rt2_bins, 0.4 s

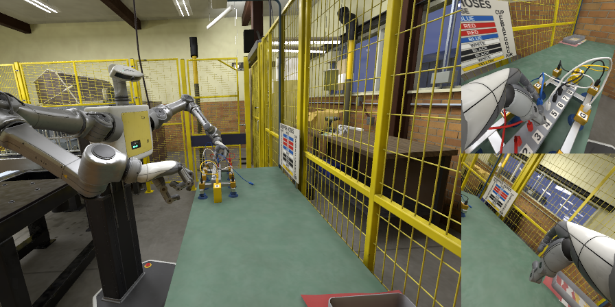R 579 -474 1113, 37 31 -88, 67 56 48, 12, tips 16 31 122, 18 71 123, 7 47 80, -11 44 71. L 437 342 992, -17 -55 -82, -96 28 1, 2, tips 17 -37 122, 19 -61 124, 7 -49 67, -11 -46 60. Base. Camera 865 -1050 1369, -23 95 -22, 97 23 -4

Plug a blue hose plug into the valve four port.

0 128 128 128 128 128 128 224 128 128 128 128 128 128 128 128 128 128 128 128 126 127 113 127 128 127 255 127 133 130 127 123 130 128 128 128 128 128 128 128 128 128
